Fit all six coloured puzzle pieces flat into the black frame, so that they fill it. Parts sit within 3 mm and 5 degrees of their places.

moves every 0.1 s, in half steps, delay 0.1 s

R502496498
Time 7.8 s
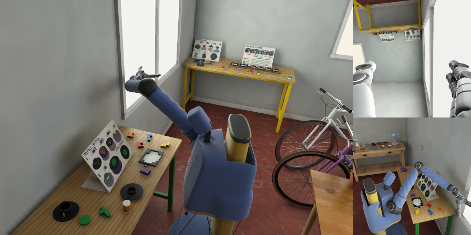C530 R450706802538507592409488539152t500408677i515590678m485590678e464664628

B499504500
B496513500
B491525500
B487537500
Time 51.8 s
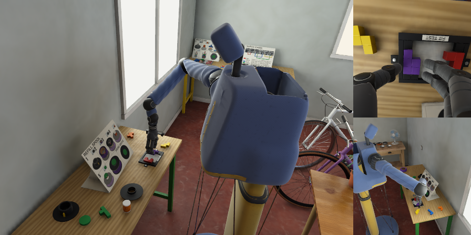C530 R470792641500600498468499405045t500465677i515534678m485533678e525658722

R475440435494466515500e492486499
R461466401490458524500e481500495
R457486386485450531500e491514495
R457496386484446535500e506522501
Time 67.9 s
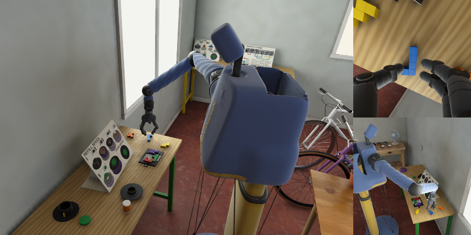C530 R458790689500600500401500487035t500470677i515528678m485528678e542647728

R502530498t500502500m500499500
R502534498t500504499i500497499m500497499
R502526498t500499500i500501500m500501500
R502516498t500499500i500500501m500500501
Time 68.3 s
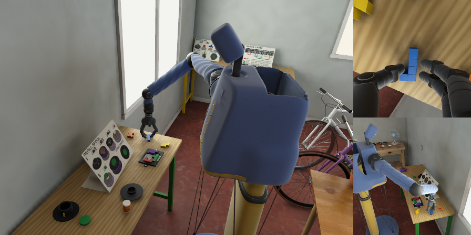C530 R458797689500600500401500487030t500474676i515526677m485526678e540649728

Rm500501501
hold
Rt500503501i500496500m500495500
Rt500504501i500494500m500494500
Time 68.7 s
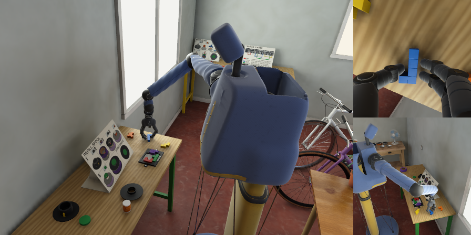C530 R458798689500600500401500487031t500473676i515526679m485526678e539650727

Rt500504500i500494499
Rt500506500i500494500m500494500
Rt500506500i500494500m500494500
Rt500505500i500495500m500494500
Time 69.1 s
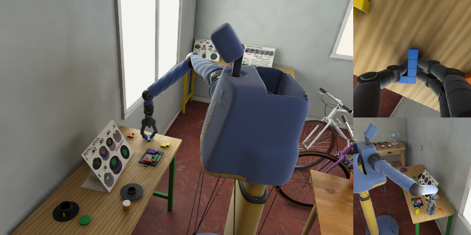C530 R458798689500600500401500487019t500478677i515520678m485520679e539650727

Rt500501499i500499499m500498499
Rt500506497i500496498m500495498
Rt500511495i500492496m500492496
Rt500515494i500489496m500489496
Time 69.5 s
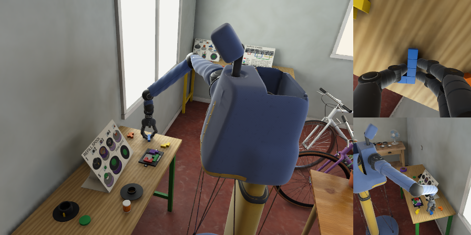C530 R458798689500600500401500487016t500479676i515518678m485518678e539650727

Rt500514495
R502490498i500490497
R502482498
R502470498t500513495
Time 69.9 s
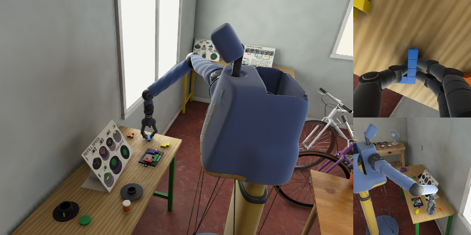C530 R458798689500600500401500487015t500481676i515518678m485518678e539650727

R502462498
R502464500
R502472498
R502484498
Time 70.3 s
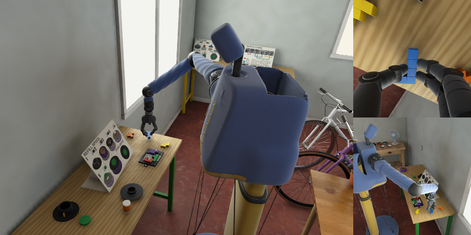C530 R458791689500600500401500487015t500481676i515518678m485518678e542648728

R502494498
hold
hold
R501482496502502502500
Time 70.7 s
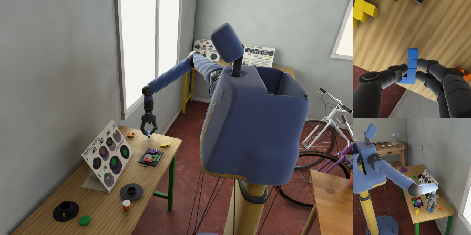C530 R458790689500600500401500487015t500481676i515518678m485518678e542647728

R503466491503504508500
R505458467508508523500
R508460438510512537500
R507472420506514546500
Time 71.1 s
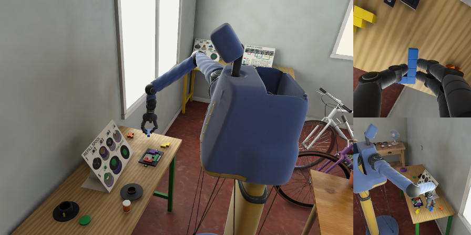C530 R458784684488599504401489491015t500481676i515518678m485518678e549646730

R506486414498514551500
R505492408489516544500
R503494396476520526500
R498498389470520503500e463506498
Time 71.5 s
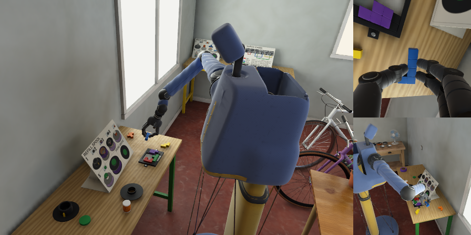C530 R459781665459591504409459504015t500481676i515518678m485518678e561646731

R494500391474518480500
R492498404484516464500e373520478
R494502416493514457500e358538465
R496508426501514457500e357550455
